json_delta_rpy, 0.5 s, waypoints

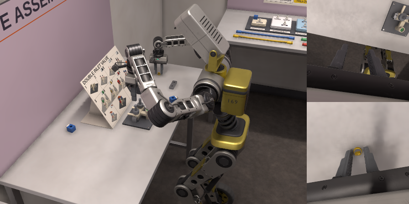R 472 -393 20, -1 0 -100, 99 14 -1, 26. L 321 299 324, 0 0 -100, 1 -100 0, 44. Base. Camera -211 1453 1190, 30 -76 -58, -94 -35 -2

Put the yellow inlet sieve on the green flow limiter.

{"right": {"position": {"x": 0.2, "y": 1.2, "z": 7.2}, "rotation": {"roll": 0.0, "pitch": 0.0, "yaw": 1.0}, "grip": 0.00}, "left": {"position": {"x": 0.0, "y": 0.1, "z": 0.0}}}
